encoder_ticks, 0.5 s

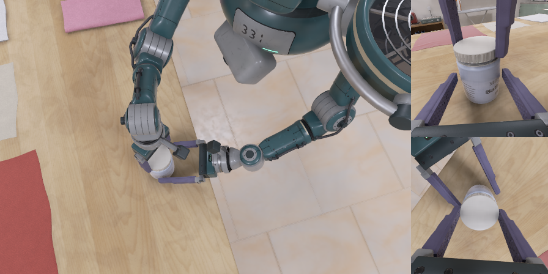R joints 45 9 -31 82 30 -116 130, 386 -121 103, 0 0 -100, 99 -13 0, 66. L joints 17 6 -44 66 102 -24 88, 380 -109 47, 45 -86 -26, -89 -46 0, 80. Torso joints 669. Camera 577 110 968, -32 -16 -93, -47 88 1
2555,2147,1695,2979,2395,727,3525,66,2247,2119,1546,2802,3212,1773,3054,80,669

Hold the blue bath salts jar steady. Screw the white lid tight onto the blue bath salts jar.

2674,2332,1561,2957,2632,798,3551,52,2186,2366,1499,3122,3121,1828,3301,80,668
